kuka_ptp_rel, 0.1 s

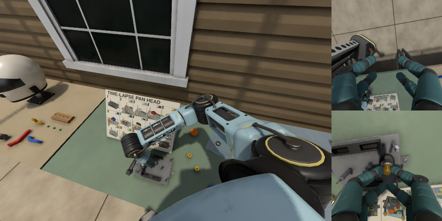R joints 65 24 -99 106 -123 85 -130, 366 -56 55, 8 -12 -99, 80 60 -1, 9, tips 19 -12 131, 19 14 131, -19 8 130, -19 -8 130. L joints 96 120 -68 126 -75 113 44, 236 472 371, 0 0 -100, 82 57 0, 40, tips 19 28 131, 19 -28 131, -19 -28 131, -19 27 131. Torso joints 798. Base. Head -30 48. Camera 120 -38 676, 58 -34 -74, -50 -87 0

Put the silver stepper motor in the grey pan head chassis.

R: PTP_REL {A1 -0.18, A2 -0.08, A3 -0.18, A4 -0.17, A5 -0.22, A6 -0.21, A7 0.06}
R: GRIP(0.0)
R: SET_thumb({thumb_x 0.0, thumb_y -1.6, thumb_z 0.1})
R: SET_middle({middle_x 0.0, middle_y 1.6, middle_z 0.2})
R: SET_ring({ring_x 0.0, ring_y -1.6, ring_z 0.2})
L: GRIP(40.4)
